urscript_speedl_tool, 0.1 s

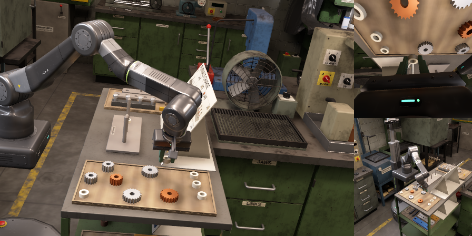R 53 650 1127, -5 91 42, -99 0 -12, 27. Base. Camera 737, 5 41 91, 99 -13 0

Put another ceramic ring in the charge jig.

speedl(in_tool([-0.189, 0.105, -0.040, 0.00, 0.00, 0.00]), a=5)
rq_move(212)
set_base([0.000, 0.000, 0.00])
